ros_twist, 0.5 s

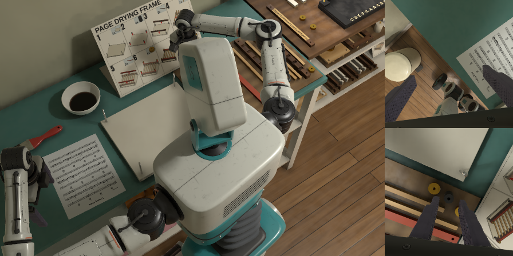R 550 -316 83, 0 0 -100, 99 14 0, 38. L 353 405 213, 0 0 -100, 77 -64 0, 128. Base. Camera -356 416 1438, 42 -35 -84, -66 -75 -2

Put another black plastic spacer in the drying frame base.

right_twist: {linear: {x: 0.001, y: -0.001, z: -0.023}, angular: {x: 0.00, y: 0.00, z: 0.00}}
right_gripper: {position: 0.038}
left_twist: {linear: {x: 0.000, y: 0.000, z: 0.000}, angular: {x: 0.00, y: 0.00, z: 0.00}}
left_gripper: {position: 0.128}
cmd_vel: {linear: {x: 0.000, y: 0.000}, angular: {z: 0.000}}
